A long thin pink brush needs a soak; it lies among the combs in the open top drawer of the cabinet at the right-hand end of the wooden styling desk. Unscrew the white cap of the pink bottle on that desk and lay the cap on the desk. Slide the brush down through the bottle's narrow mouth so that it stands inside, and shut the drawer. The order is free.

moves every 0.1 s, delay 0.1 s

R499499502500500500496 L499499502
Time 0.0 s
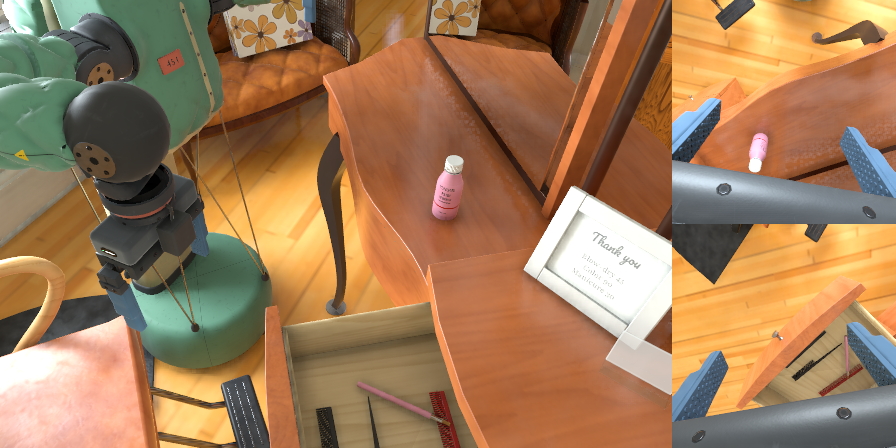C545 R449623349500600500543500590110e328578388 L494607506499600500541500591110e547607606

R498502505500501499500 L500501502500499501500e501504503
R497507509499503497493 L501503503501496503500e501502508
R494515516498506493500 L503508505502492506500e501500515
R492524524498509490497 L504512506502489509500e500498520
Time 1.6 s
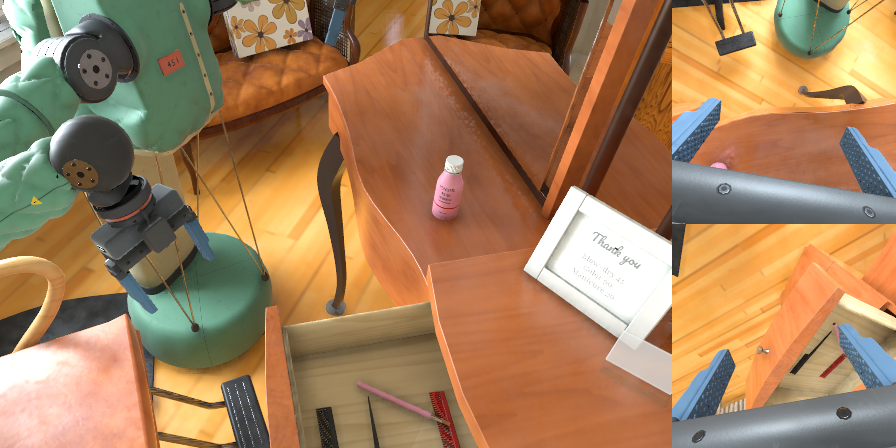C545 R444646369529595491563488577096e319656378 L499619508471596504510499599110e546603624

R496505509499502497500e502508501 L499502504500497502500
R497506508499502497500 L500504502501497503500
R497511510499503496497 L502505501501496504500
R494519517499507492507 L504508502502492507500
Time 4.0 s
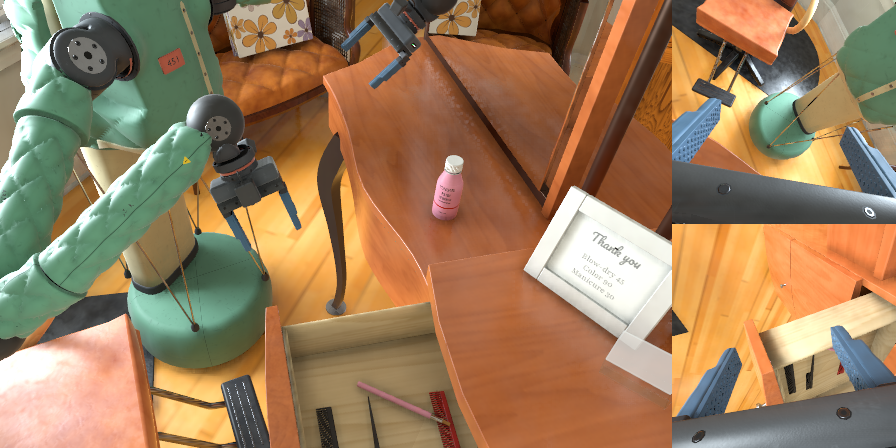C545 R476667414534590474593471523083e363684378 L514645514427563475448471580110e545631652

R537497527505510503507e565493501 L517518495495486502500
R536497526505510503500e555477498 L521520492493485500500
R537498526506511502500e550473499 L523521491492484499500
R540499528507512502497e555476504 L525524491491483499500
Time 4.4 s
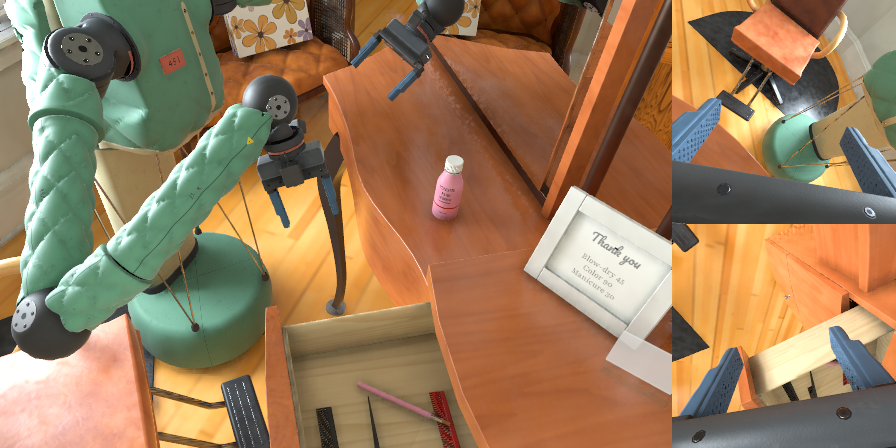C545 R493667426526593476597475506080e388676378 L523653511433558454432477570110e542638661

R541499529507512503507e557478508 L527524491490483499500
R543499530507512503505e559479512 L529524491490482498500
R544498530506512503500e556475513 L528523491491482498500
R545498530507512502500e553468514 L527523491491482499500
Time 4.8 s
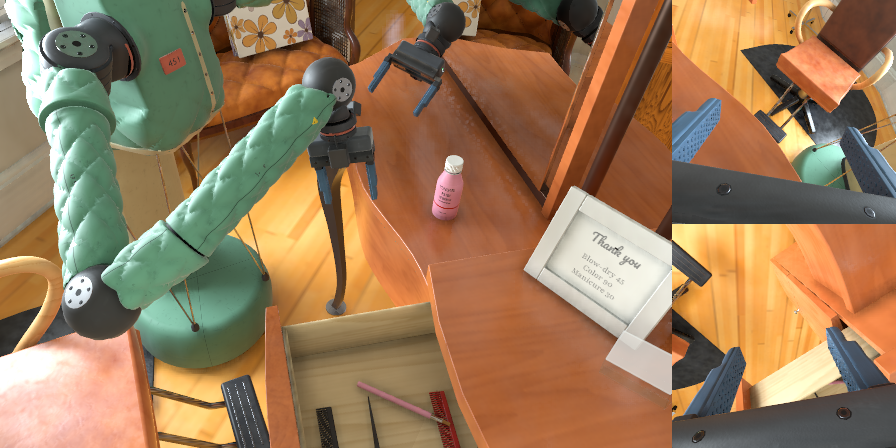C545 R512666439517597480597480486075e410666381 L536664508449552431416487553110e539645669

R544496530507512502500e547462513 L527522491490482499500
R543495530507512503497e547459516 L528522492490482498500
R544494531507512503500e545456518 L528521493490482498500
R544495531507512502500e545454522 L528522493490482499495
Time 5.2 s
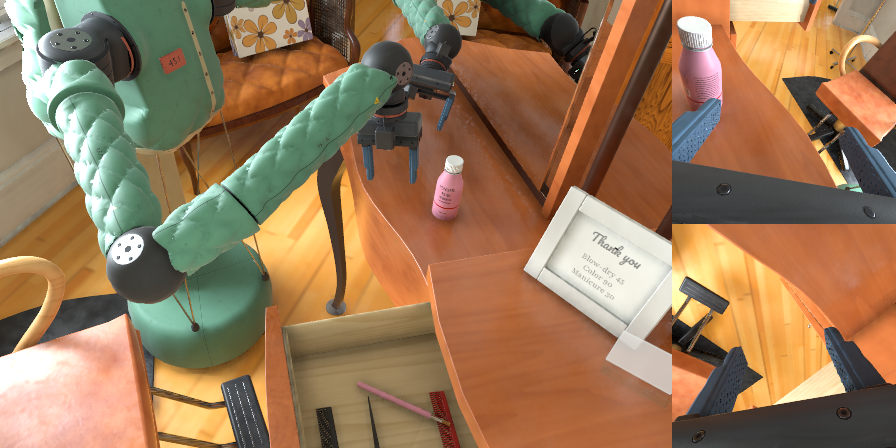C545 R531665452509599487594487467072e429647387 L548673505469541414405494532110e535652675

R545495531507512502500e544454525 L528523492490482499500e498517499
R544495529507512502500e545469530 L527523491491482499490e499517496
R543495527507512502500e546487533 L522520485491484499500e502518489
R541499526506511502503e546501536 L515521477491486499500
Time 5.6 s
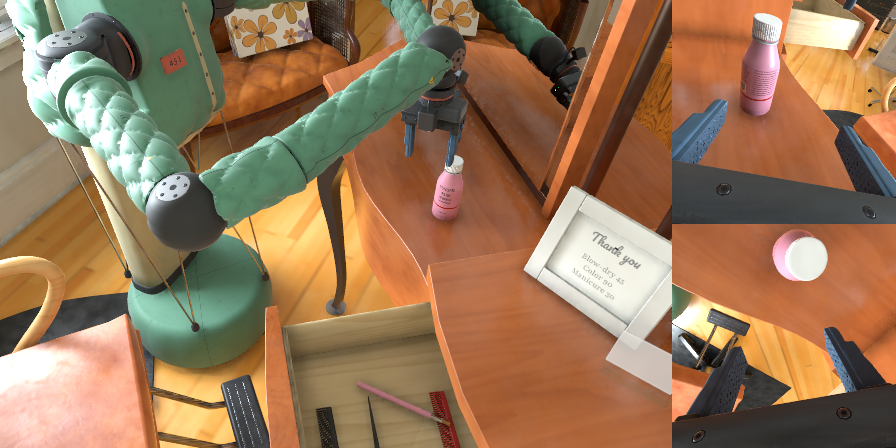C545 R551663465503600495586495450072e445632397 L560683501492529405400498508100e534657676

R534500521505509502500e538505532 L508517474492489499500
R523499515504507501500 L503511478494493500500
R511498508503504500495 L499505485496497500500
R503497504 L497499493
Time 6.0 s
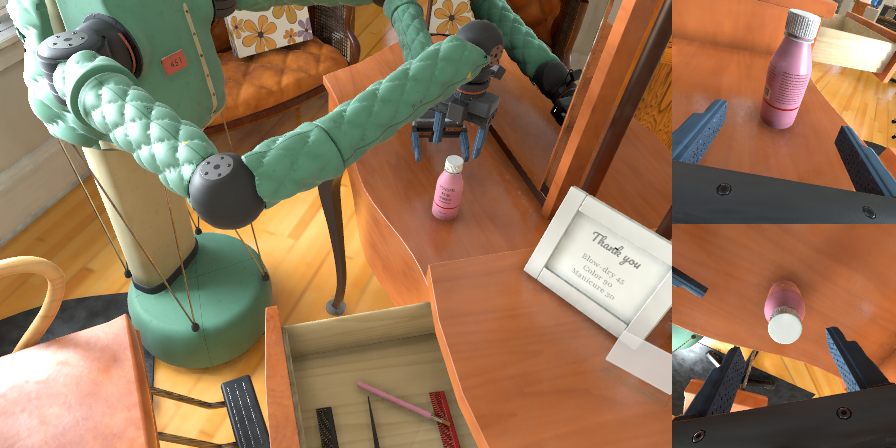C545 R562663472499600500581501441071e455632406 L564690493502520402400498498100e537659670

L496498498500499499500
hold
hold
L498500498
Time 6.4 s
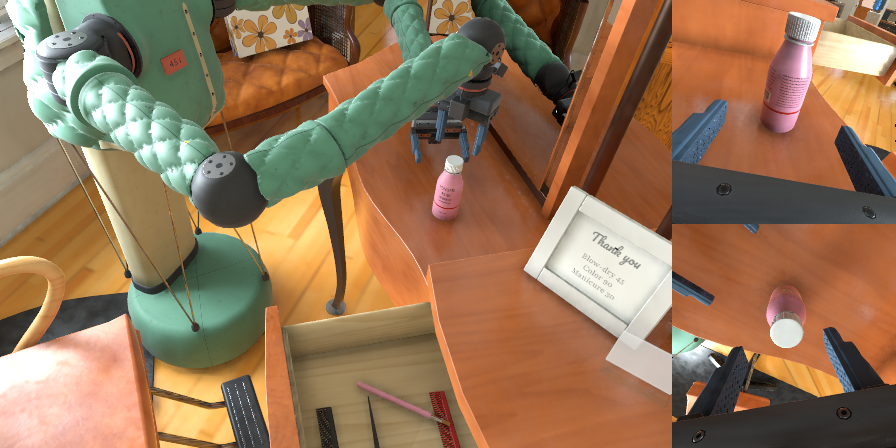C545 R562663472500600500581500441070e455633406 L563689493503519402400499497100e537658670

hold
R499499500
hold
hold
hold
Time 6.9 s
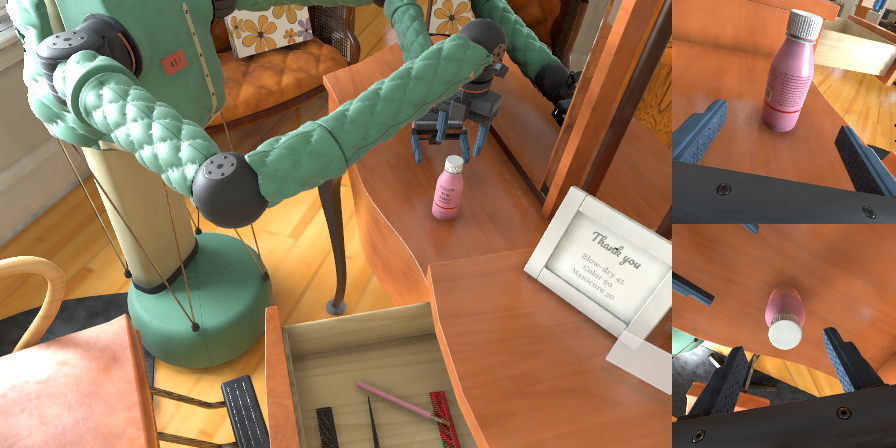C545 R562663472500600500581500441070e456633406 L563690493503519402400498497100e537658670

hold
R497498499
hold
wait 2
R498501499 L497498491
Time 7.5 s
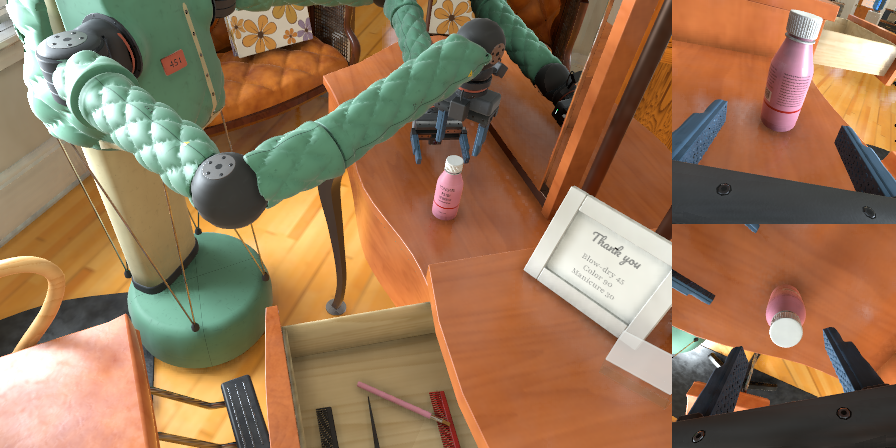C545 R562663472500600500581500441070e455633406 L563690493503519402400498497100e537658670

R498504499500500499496 L497499482500500500493
R498510498 L496501470
R498514498500500500492 L496504462501500500484
R498515499 L496504458
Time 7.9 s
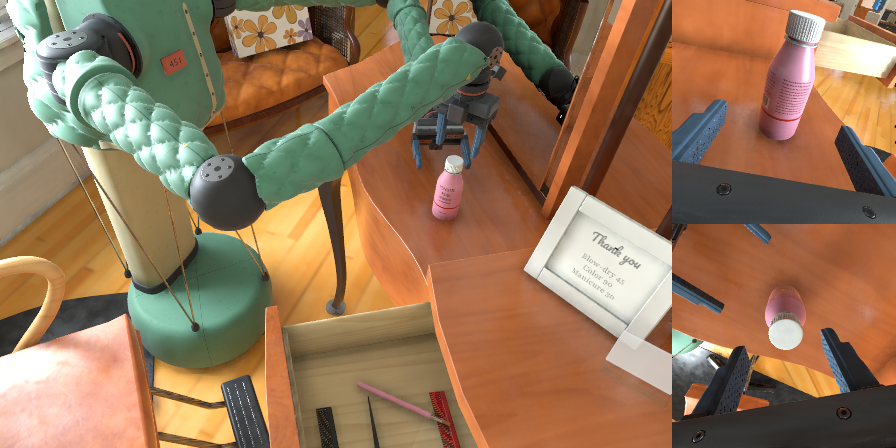C545 R562666472500600500581500441062e455635405 L563691484502519402400498497085e542654658

R498514500 L497504461500500499496
R497513501 L497504467
R498511501 L498503474
R498507501 L497501481
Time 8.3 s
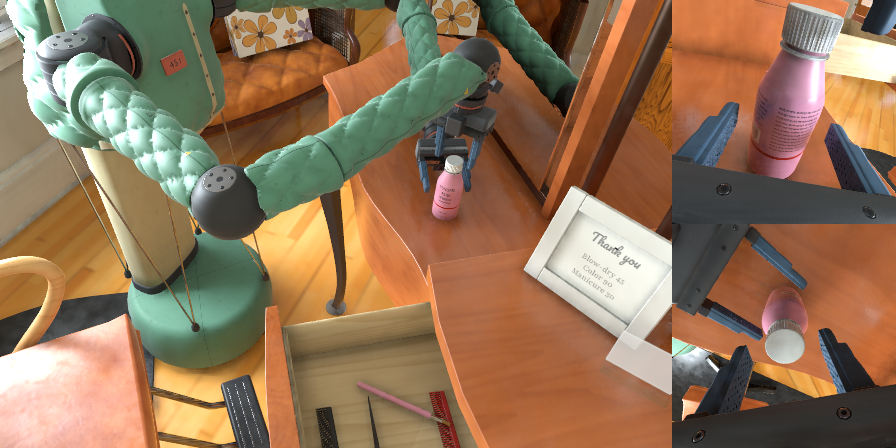C545 R562673472500600500581500441062e454638405 L563693469502519402400499497080e546652644

R498504500500500499503 L497500488
L497498494
R499500499500500500500
R499499500500500500495
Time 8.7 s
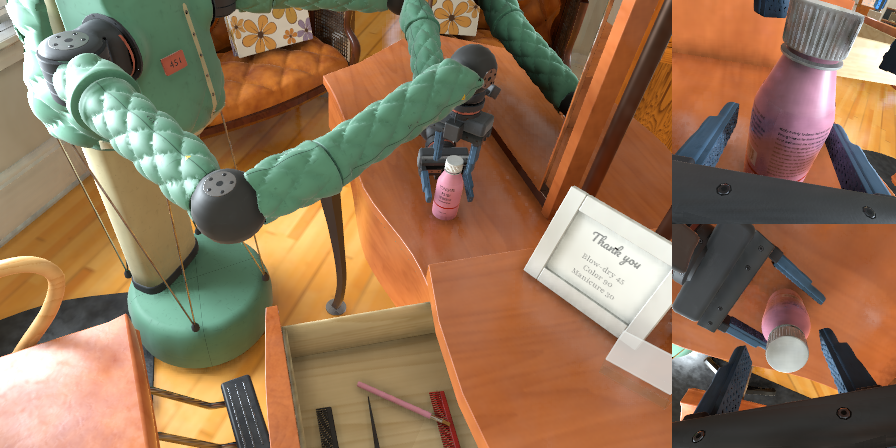C545 R562675472501600500581499441065e454639405 L564694465502519402400499497080e547651641

hold
R498499499500500500460 L496498498500500500460
R498499499500500500460 L496498498500500500460
R498499499500500500460 L496498498500500500460
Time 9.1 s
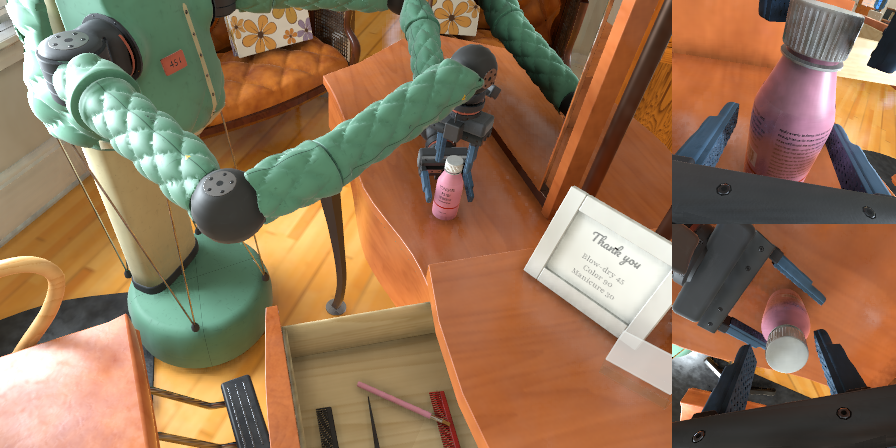C545 R562675472501600500581500441035e454639405 L564694465502519402400498497063e547651641

R498499500500500500490 L497497499500500500460
R498499500500500500490 L497497499500500500490
R498499500500500500490 L497497499500500500490
L497497498500500500490
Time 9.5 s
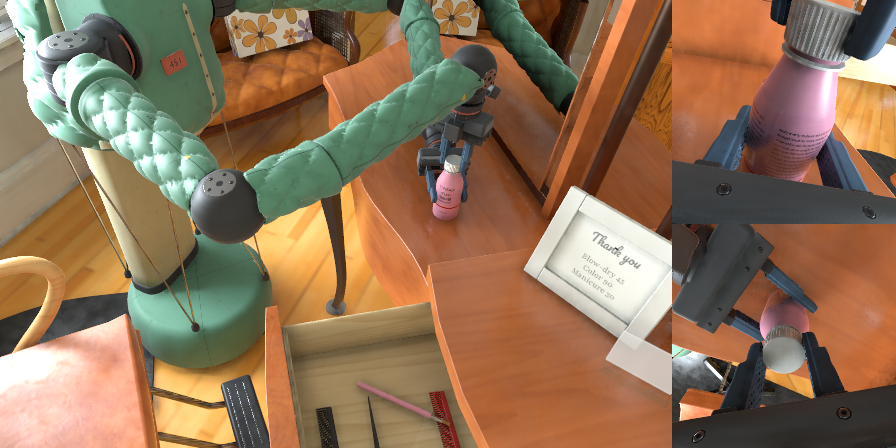C545 R562675472501600500581499441034e454639405 L564694465502519402400498497055e547652641

hold
hold
hold
hold
R498499499500494501500
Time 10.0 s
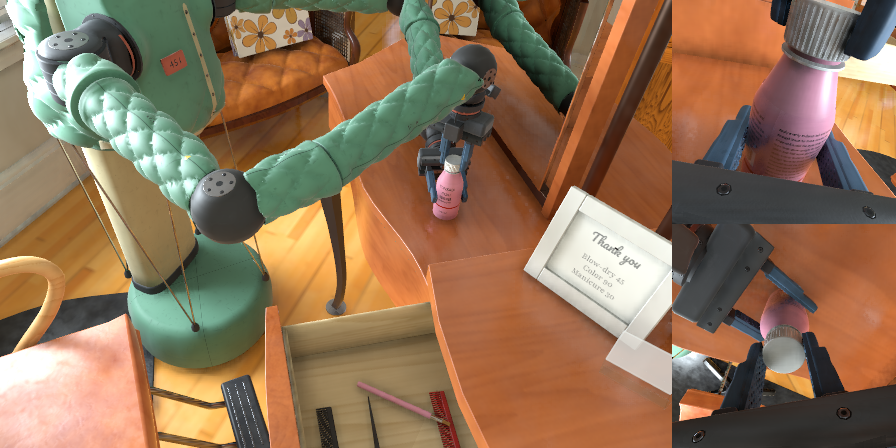C545 R562675472501600500580499441034e454639405 L564694465502519402400498498055e547652641

R499499499500487501500e506500506
R498498499500477501500 L496497498
R497498498500466501500
R496501499499455502500 L493500498500502501500
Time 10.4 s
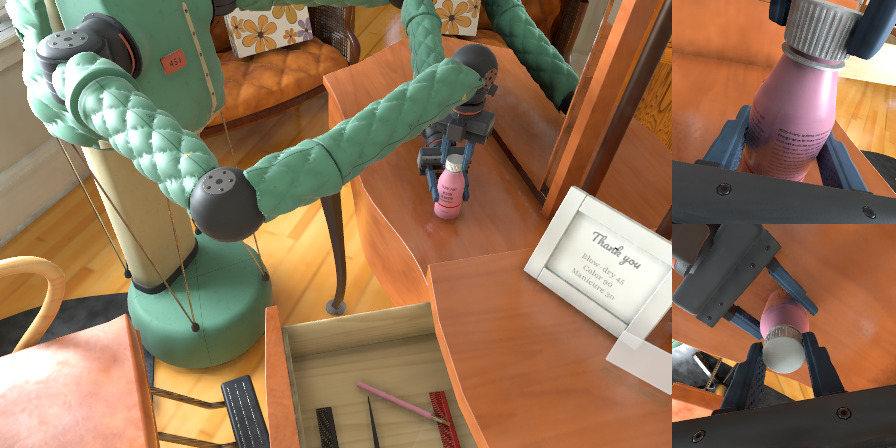C545 R562674472502600500591498459034e454638405 L565693465504519402400500495055e548646640

R496502499499447502500e506503506
R497499499499445501500e507498506 L494498497
R497499499500447501500 L495497498
R497498499500447501500
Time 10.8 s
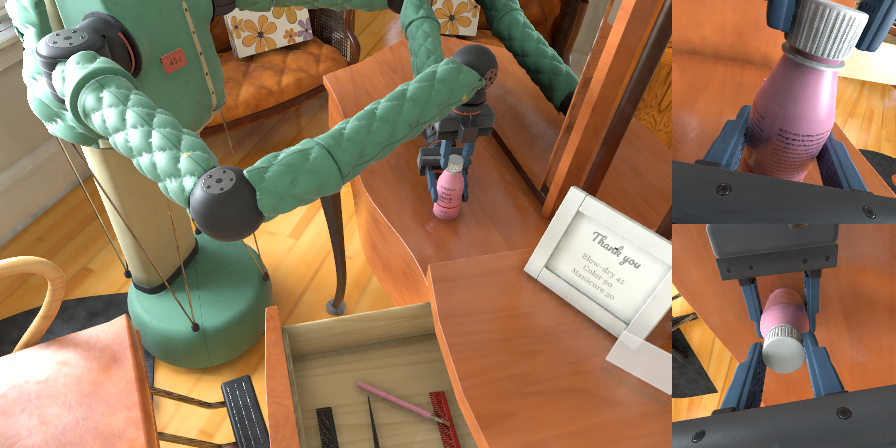C545 R561675471501600500595499532034e454638404 L564694465503520402400498497055e547651641

R498498499500446501500e506502506
R498499499500447501500
R498499500500446501500
R498499501500447501500e509503508
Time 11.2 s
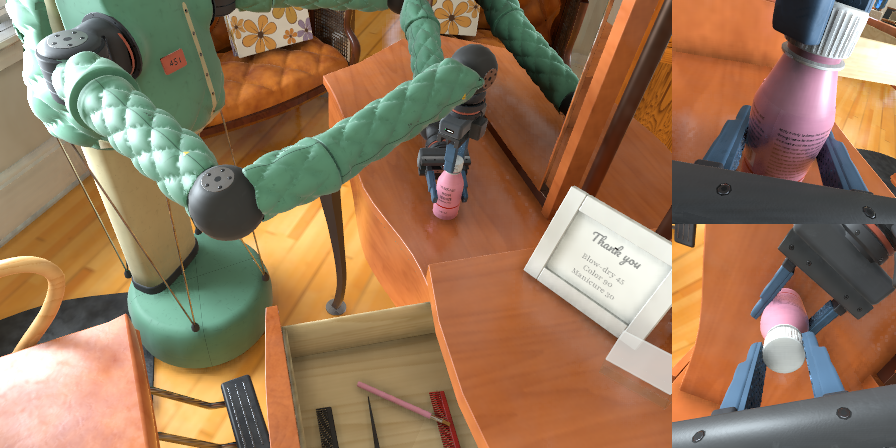C545 R561675470501600500543500590034e454638404 L564694465502520402400498497055e547651641

R498498500500447501500
R498498500500447501500
R498499500500446501500e508502507
R498499500500446502500
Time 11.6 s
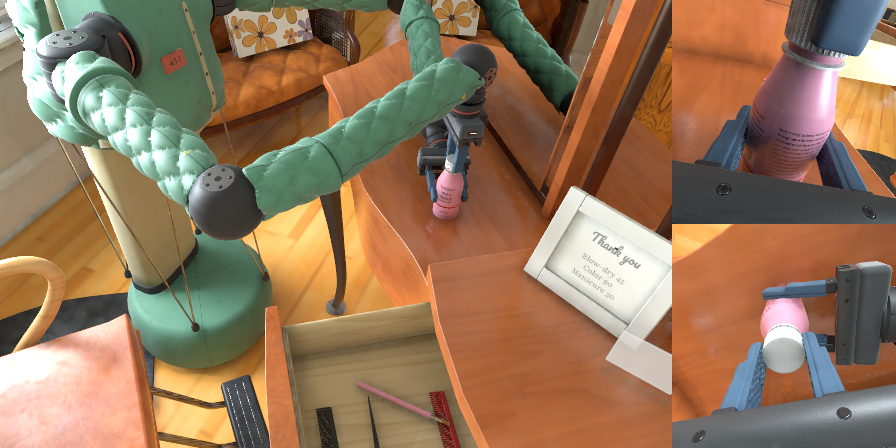C545 R561674469501600499468501595034e454637404 L564694465502520402400498497055e547651641

R498499500500446502500
R498499500500446501500e508504507
R497499500500447501500
R497499500500446501500e508500508
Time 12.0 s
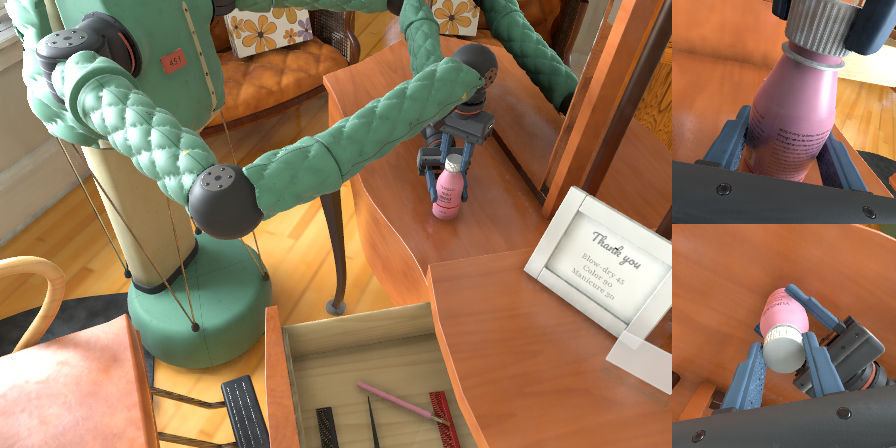C545 R563674469501600499410501543034e453636404 L564694465502519402400497497055e547652641

R498499500500447502500
R498499500499446502500
R498500499499446501500
R498500499500447501500e507503507
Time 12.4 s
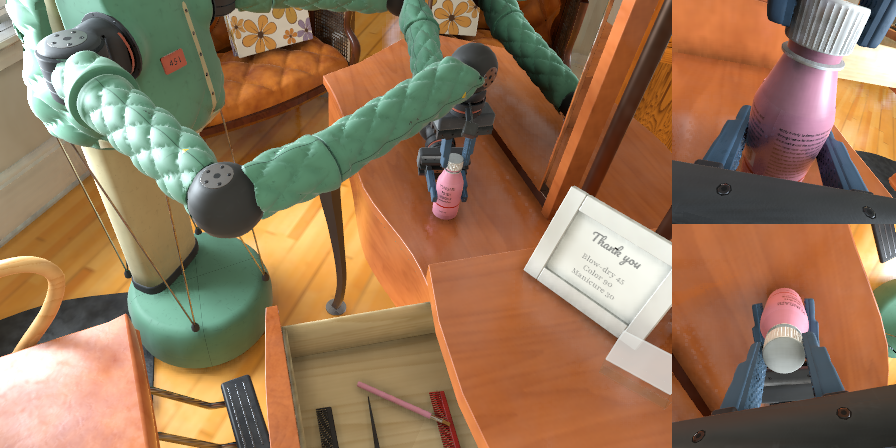C545 R563674470501600499406501467034e454636404 L564694465502519402400497497055e547653641

R498499499500447501500
R498498499499447501500
R498499499499446501500e509502508
R499499500499447501500
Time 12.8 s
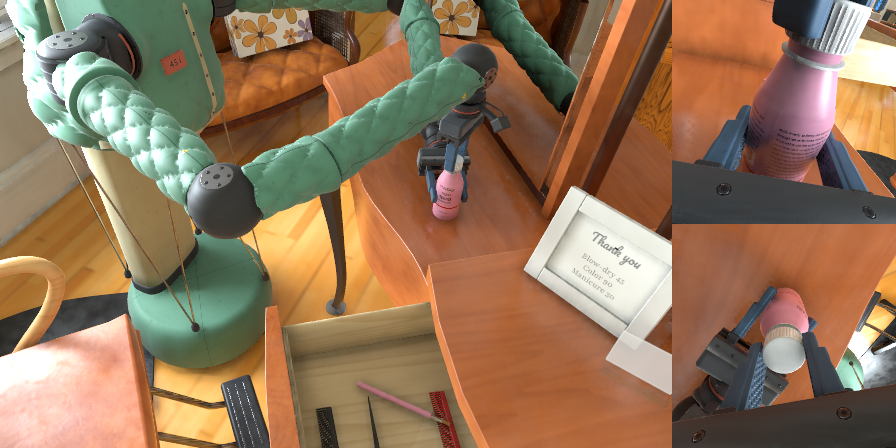C545 R563674470501600500457500410034e454636404 L564694465502519402400498497054e547651641

R499499500500449500500
R498500500500458500500e508504507
R498499499500469500500
R498497499500483500500
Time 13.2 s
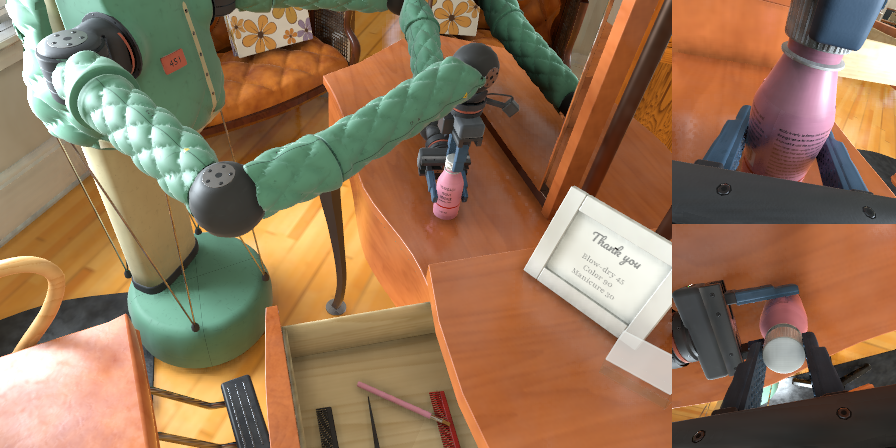C545 R563674471500600500523500403034e454635405 L564694465502519402400498497054e547651641

R498497500
R498496500
R498496500
hold
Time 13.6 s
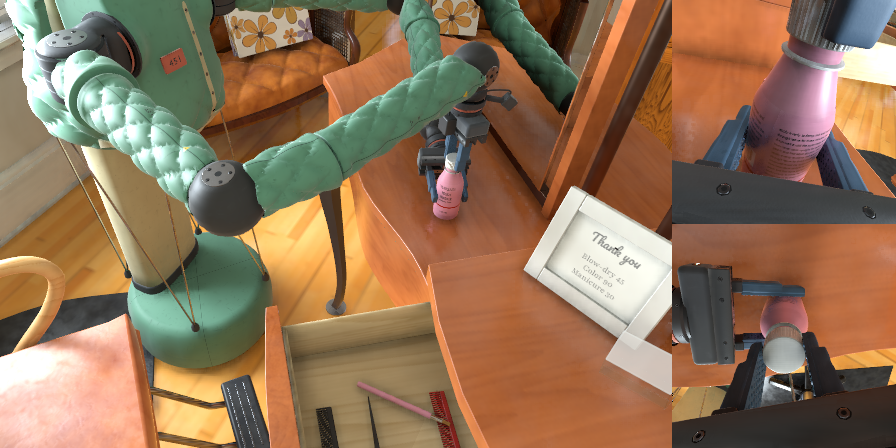C545 R563673471500600500532500405034e454635405 L564694465502519402400498497054e547651641

hold
R499498500
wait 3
R498494499
R498488499500501499500
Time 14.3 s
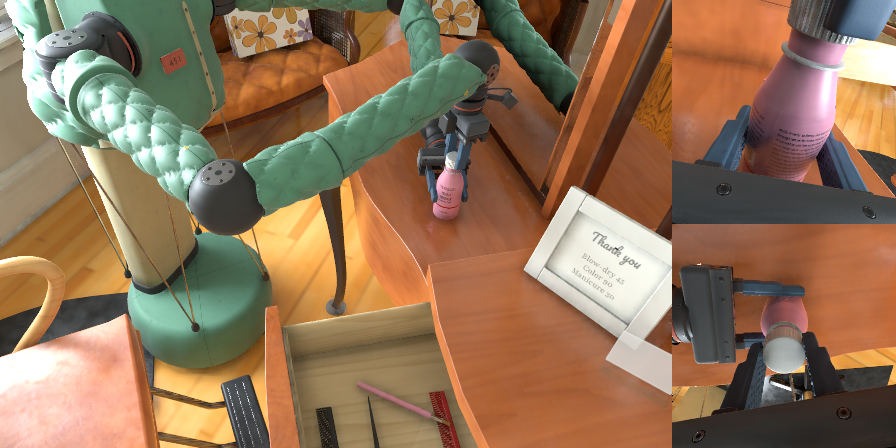C545 R563673471500600500532500405034e454634405 L564694465502519402400498497054e547652641

R498483495500505499500
R497482491500509500500
R497487485501515500500e501497501
R496492480500521500500e500498500
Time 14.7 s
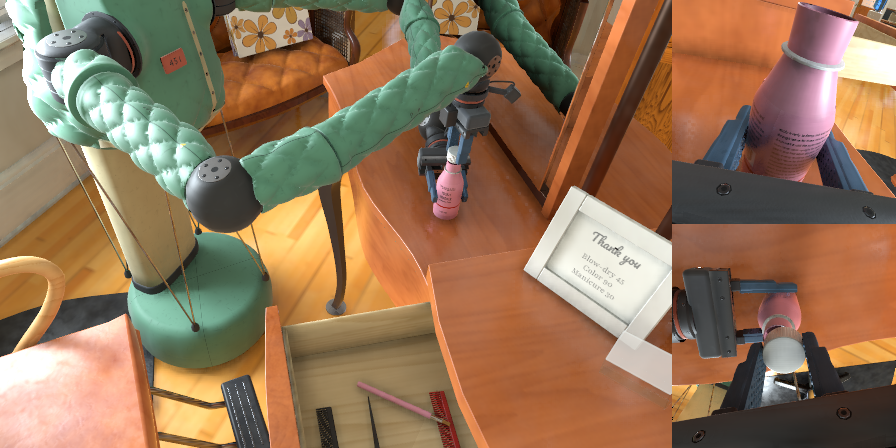C545 R562666469501600500523500403034e452632403 L564694465502519402400498497054e547651641

R496496475500524500500e498501498
R497498474500525500500e498503498
R498497474500525500500 L496497498
R497499475500525500500
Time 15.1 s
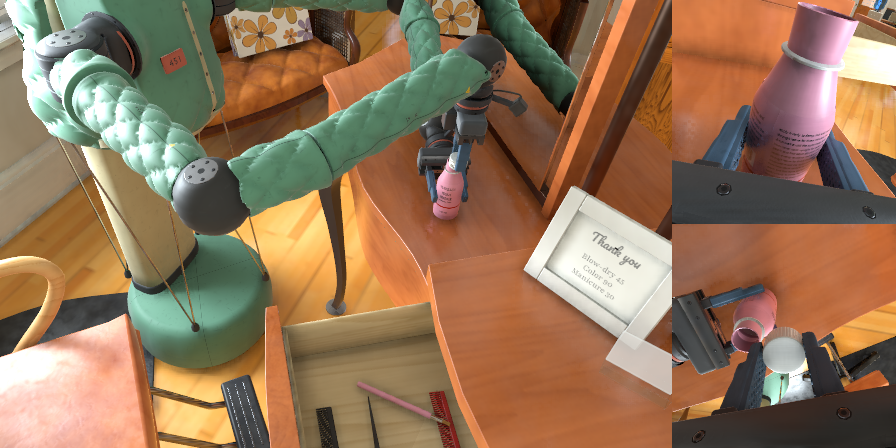C545 R562665458501600500487500401034e448631400 L564694465502519402400498497055e547652641

R497500477500525500500
R496505479500525500500
R497514482500526500500
R497523484500526500500e500514500
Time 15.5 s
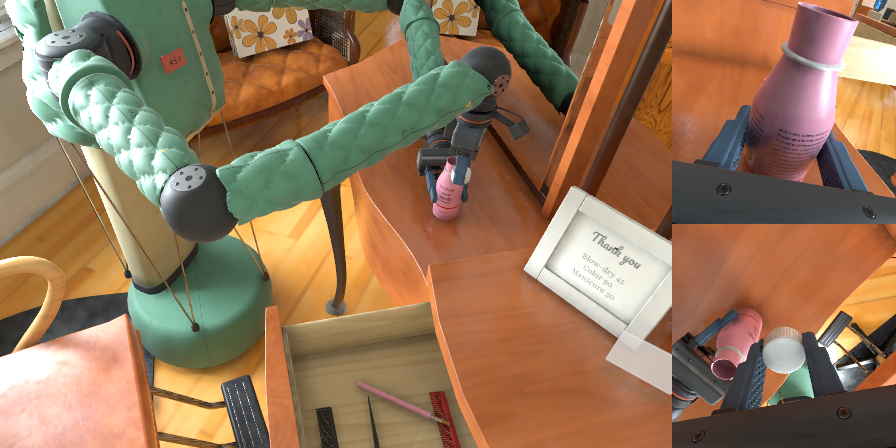C545 R562667448500600500452500412034e445633397 L564694465502519402400498497055e547652641

R498529487500525500500e502516501
R498532489500525499500e504517502
R498534490500525500500
R498535490500526500500
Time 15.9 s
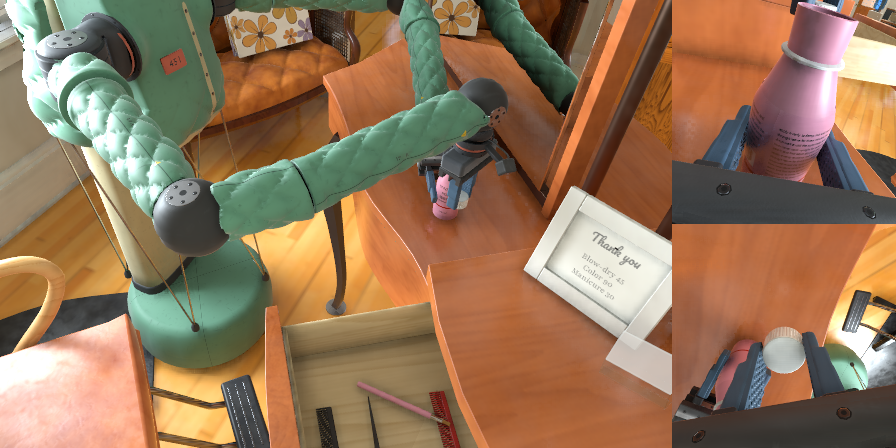C545 R561680443500600499422500437034e442639395 L564694465502519402400498497055e547652641

R499533493500526499500
R498535495500525499500
R498534498500524500500
R498531499500522500500
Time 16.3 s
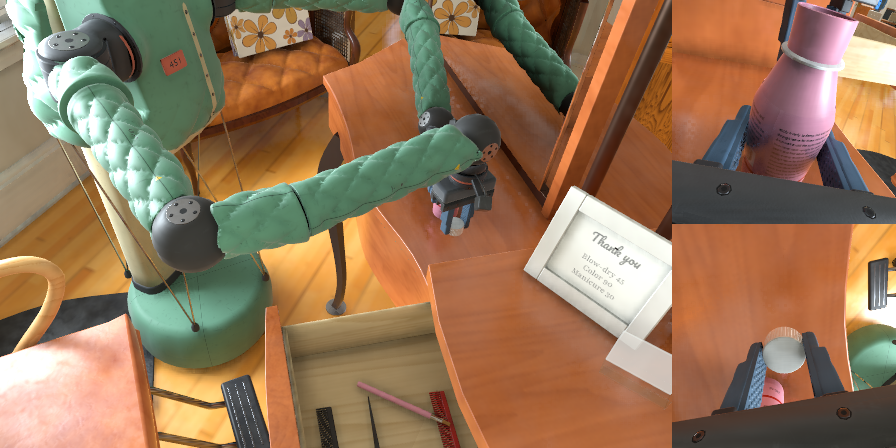C545 R561695439500600500405500470034e440647394 L564694465502519402400498497055e547651641

R499527500500518500500e509515508
R499522500500512500500
R499513500500506500500
R498507499500502500522
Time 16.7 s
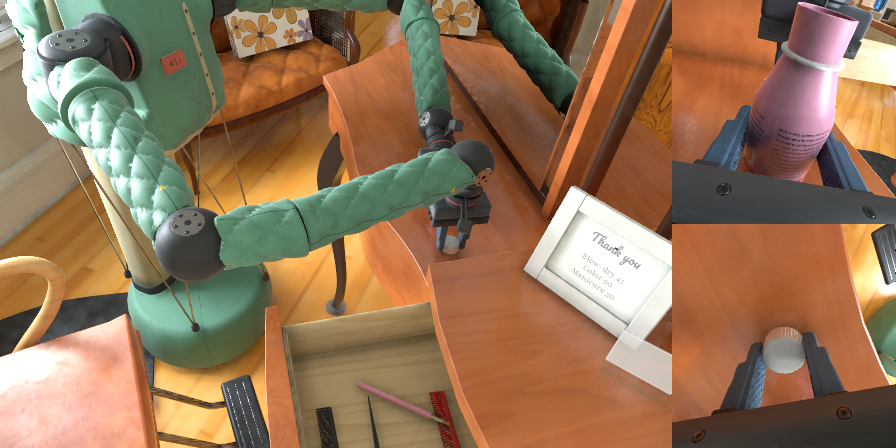C545 R561706439500600499400500493034e440651395 L564694465502519402400498497055e547652641

R499502499
hold
hold
R498499500
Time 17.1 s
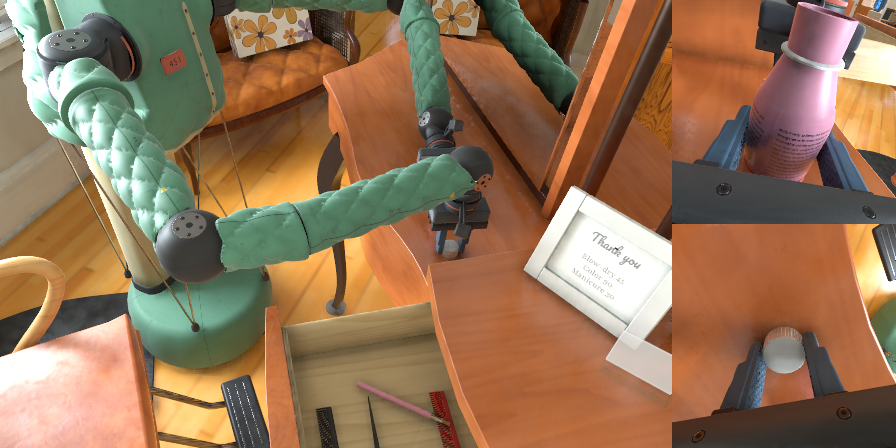C545 R561708439500600499400500494034e441652395 L564694465502519402400498497055e547652641

hold
hold
hold
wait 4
R498491499
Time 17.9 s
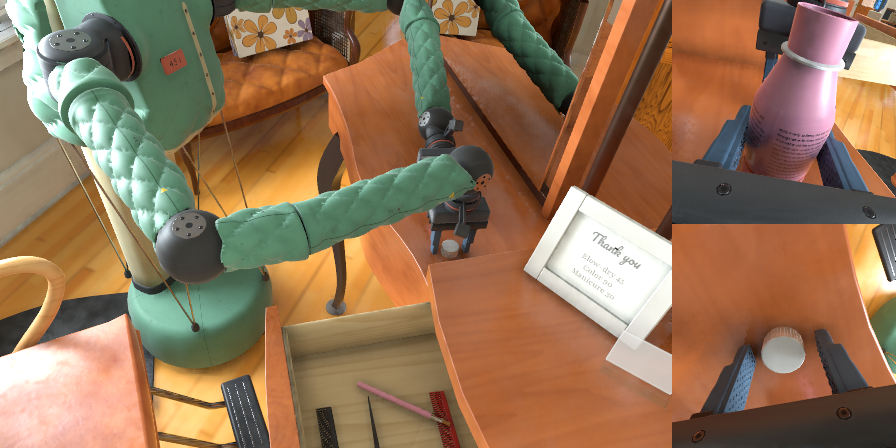C545 R561708439500600499400500493056e440652395 L564694465502519402400498497055e547652641

R497481498500501500500
R491471493500502499500
R483467487500504499500
R473467479500506500500
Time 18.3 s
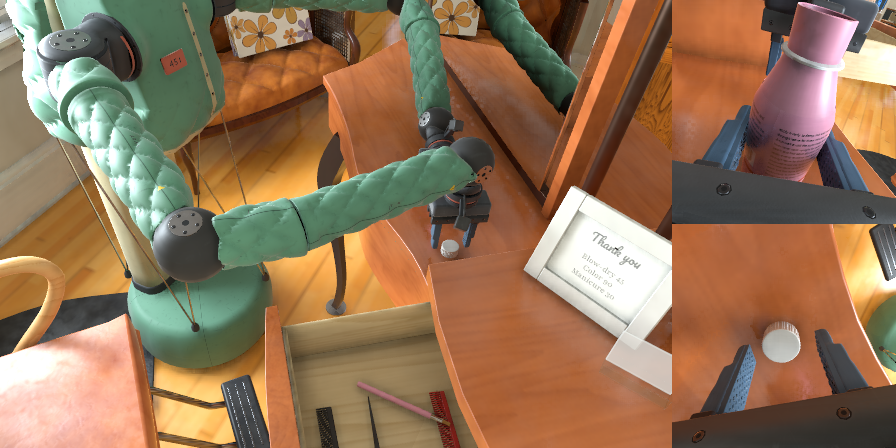C545 R559699437500600499400500496056e437648392 L564694465502519402400498497055e547651641

R465469473500508500500e477490485 L496497498
R462475470500509500500e471490483
R461477469500510500495
R466481470501513501500
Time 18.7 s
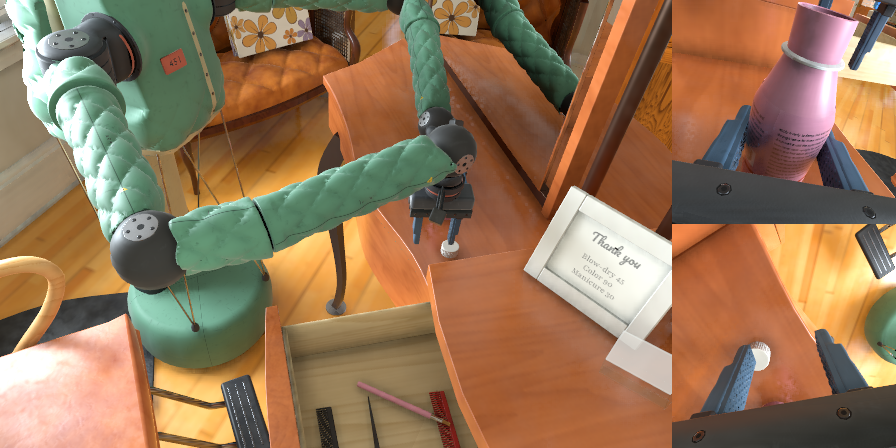C545 R545688426501600499400501508056e421642383 L563694465502519402400498497055e547652641

R471484469501516501492
R478490470500520501500 L497498499
R483494472500524500496
R486497473500526500500e492501497
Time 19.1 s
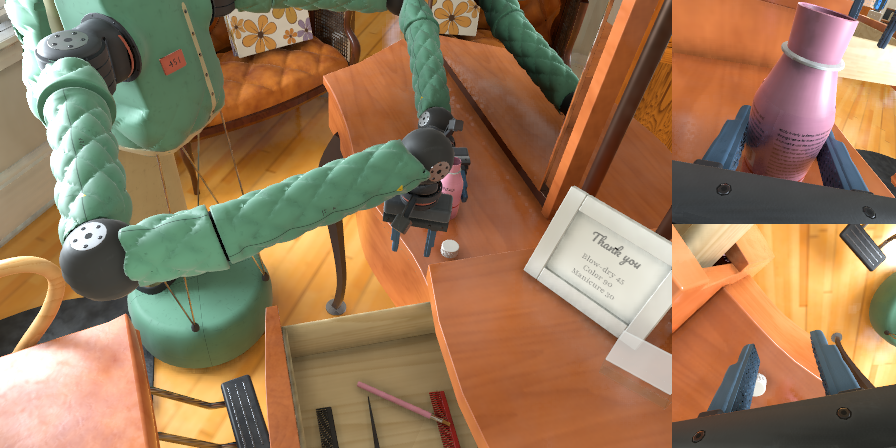C545 R534682413500600499406500533044e410642378 L564694465502519402400498497055e547652641

R486497472500527500496e492498497
R486497474500526500500
R485498473500526500497
R486497473500526500500
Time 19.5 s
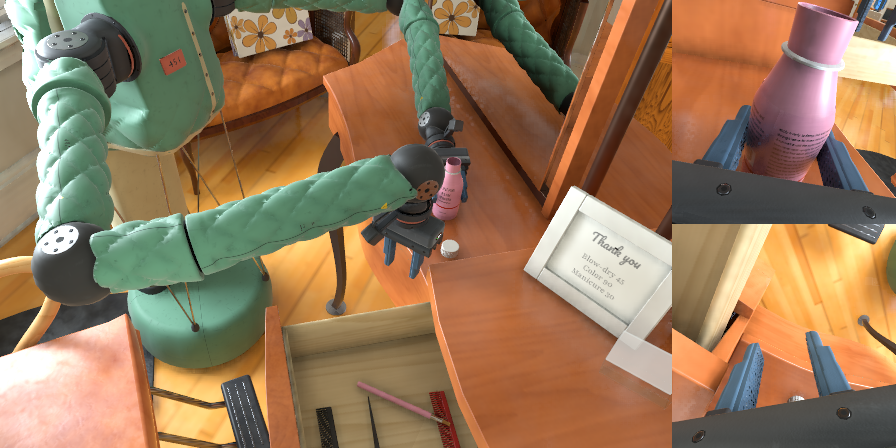C545 R528681402500600499426500567037e402641375 L563694465502519402400498497055e547652641

R486496473500526500496
R485496474500526500500
R485497475500526500496
R485497475500526500500e496500499
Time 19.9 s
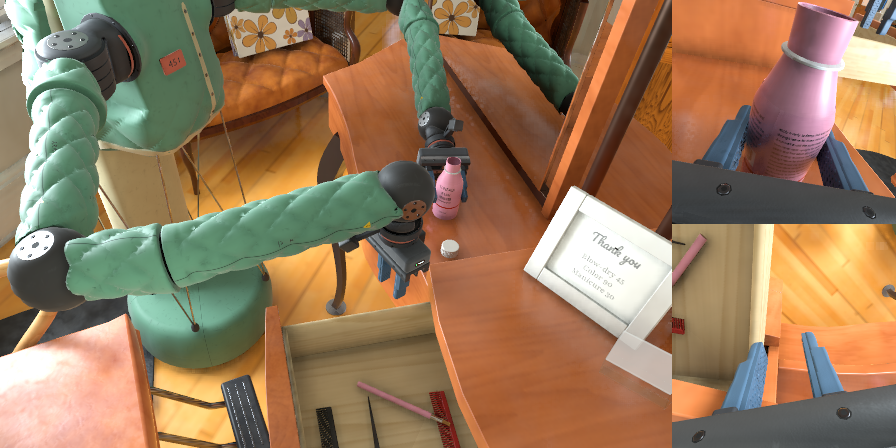C545 R521680390499600500457500590029e395641374 L564694465502519402400498497055e547652641

R485496475500526500500e496499499
R486497474500526500500e495500499
R487501473500526500500
R488506470500526499500
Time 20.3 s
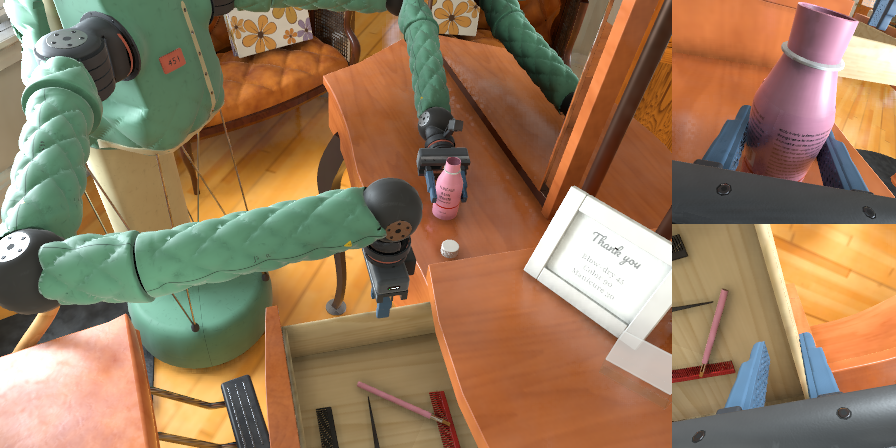C545 R516680380499600500494500600029e389640372 L563694465502519402400498497055e547653641

R490511469499526498503
R490515468499525498500
R492515470499523498500
R494512478500518498496
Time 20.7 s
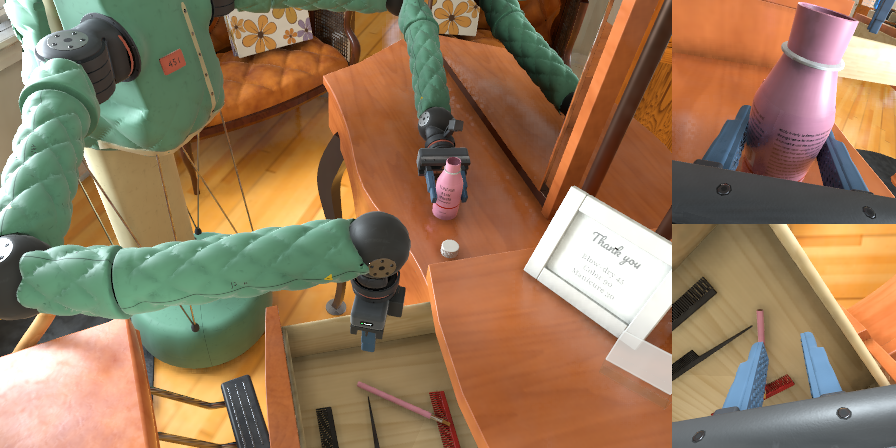C545 R511685367501600499531500595032e384643371 L563694465502519402400498497055e547652641

R495508486500511499500
R497503493499505500500
Re511500502
hold
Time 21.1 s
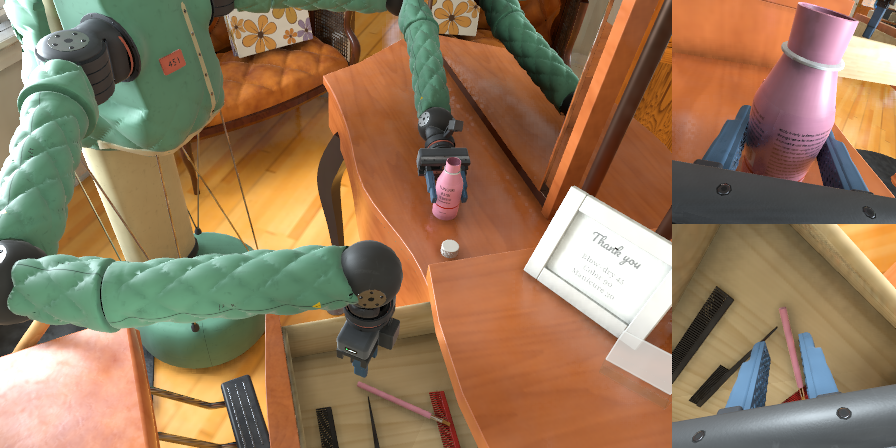C545 R510688362502600499545500589028e382643371 L563694465502519402400498497055e547652641

hold
R499499500
hold
hold
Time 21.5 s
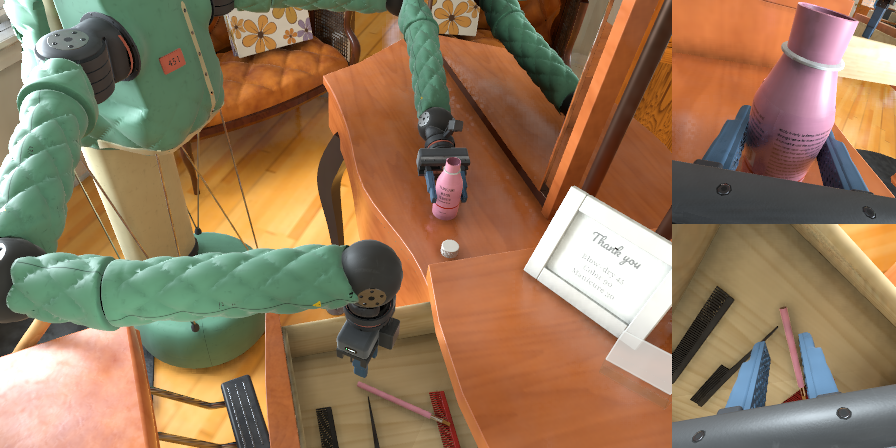C545 R510688361502600498545501589028e382643371 L563694465502519402400498497055e547653641

hold
hold
hold
R499498501
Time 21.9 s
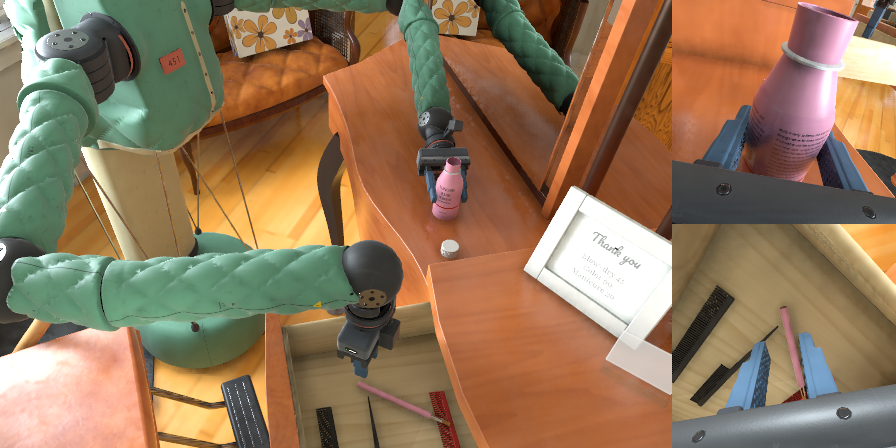C545 R510688362502600498545501589028e382643371 L563694465502519402400498497055e547652641

hold
R499499501
hold
hold
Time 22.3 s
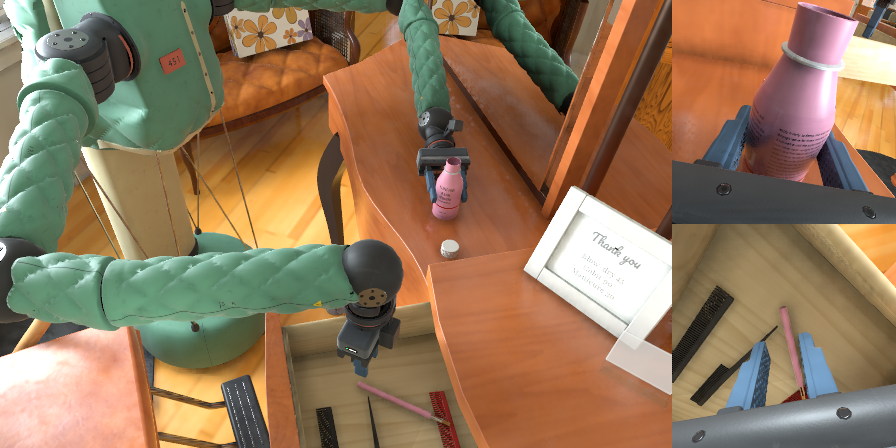C545 R510688362502600498545501589028e382643371 L563694465502519402400498497055e547652641

R499503500
R499509500501501499500
R499519501
R499526501
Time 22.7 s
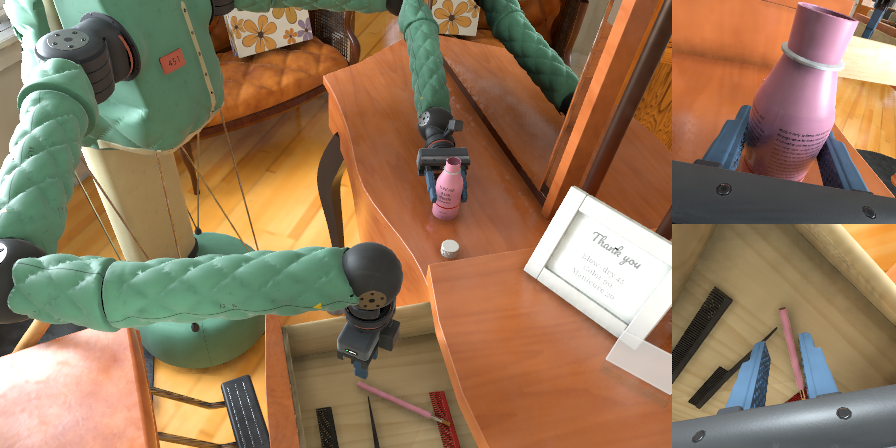C545 R510691362503600499546500589028e382644371 L563694465502519402400498497055e547653641

R500530501
R500528500
R499524500e512508502
R499516500
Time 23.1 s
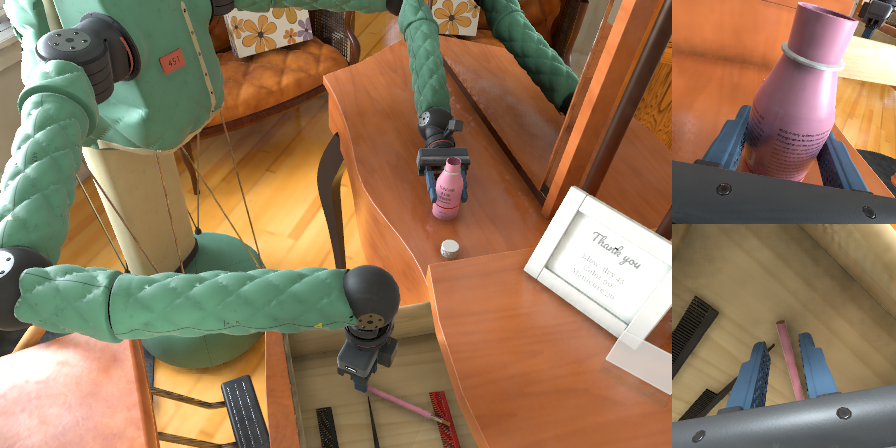C545 R511704362503600499546499589028e382648371 L563694465502519402400498497055e547652641

R499509500
R499505501
R499503501
hold
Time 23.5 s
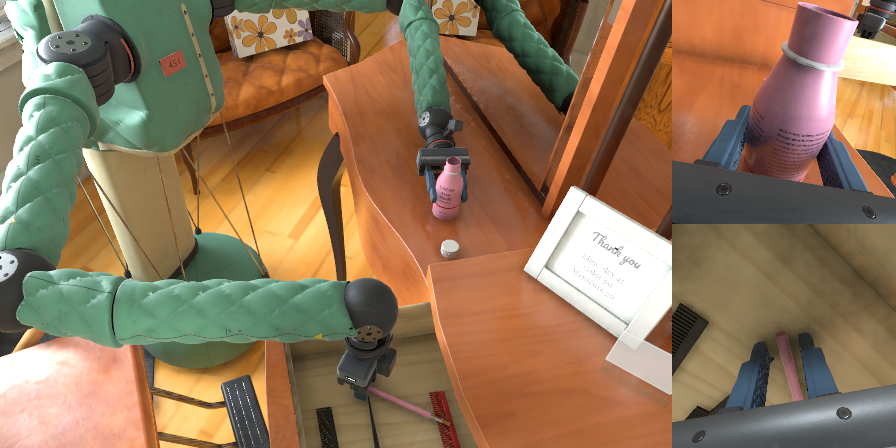C545 R511707362503600499546500589028e382649371 L563694465502519402400498497055e547652641

hold
R499502501500501500472
hold
hold
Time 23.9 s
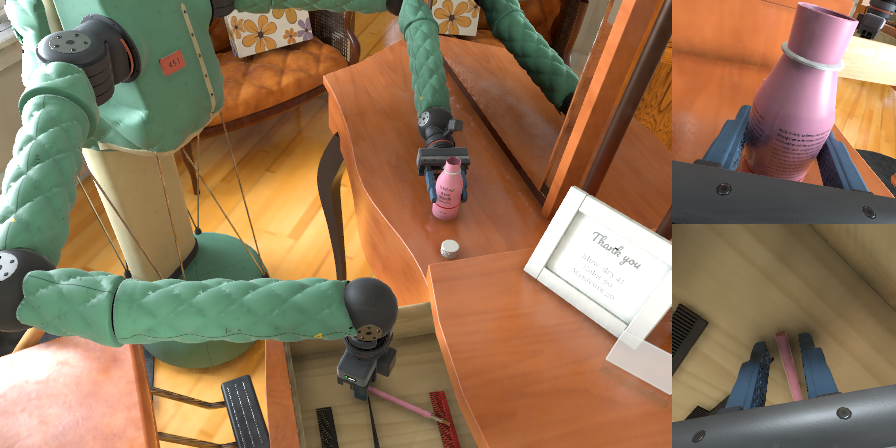C545 R511707362503600498547500589028e382649371 L563694465502519402400498497055e547653641

hold
hold
R498502500
hold
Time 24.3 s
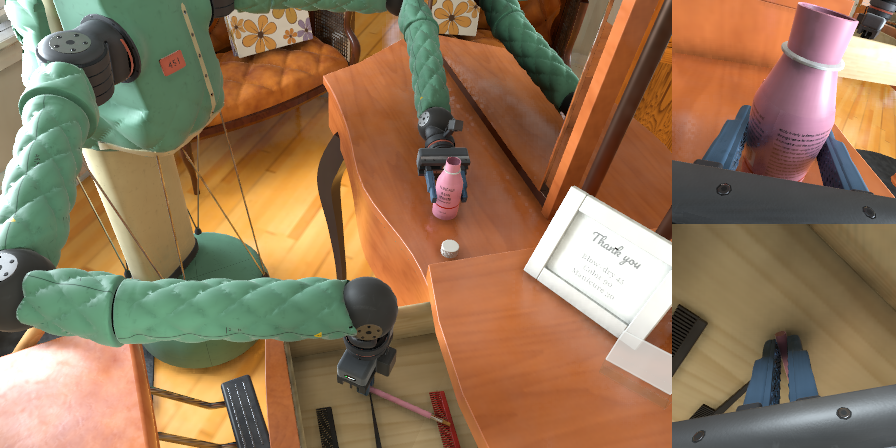C545 R511707362503600498546500589009e382649371 L563694465502519402400498497055e547653641

hold
R499499500500500500500
hold
hold
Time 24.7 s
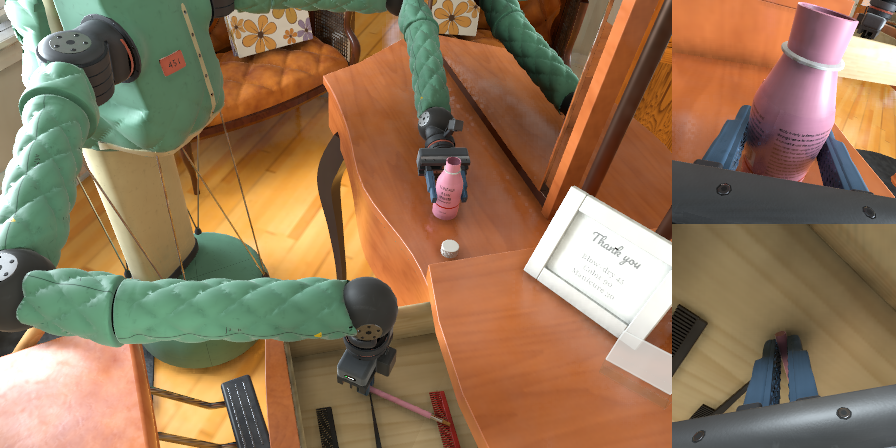C545 R511707362503600498546500589009e382649371 L563694465502519402400498497055e547653641

hold
R498499501500500500515
R498499501500500500508
hold
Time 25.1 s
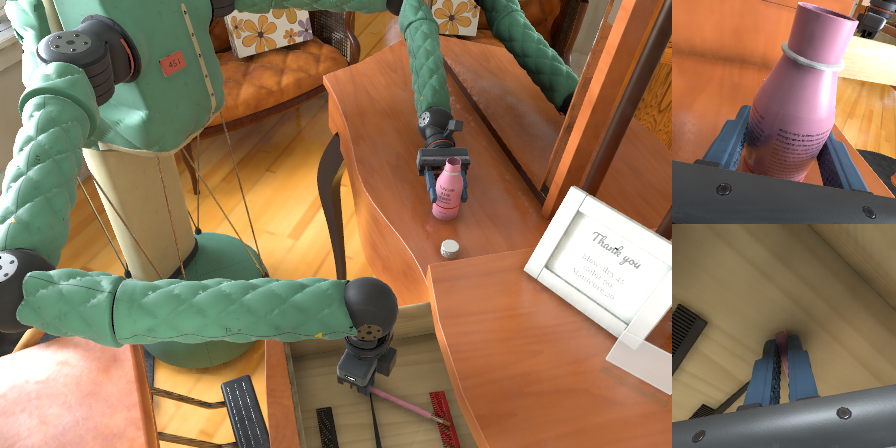C545 R511707362503600499546500589023e382649371 L563694465502519402400498497055e547652641

hold
hold
R498500500
R497501501
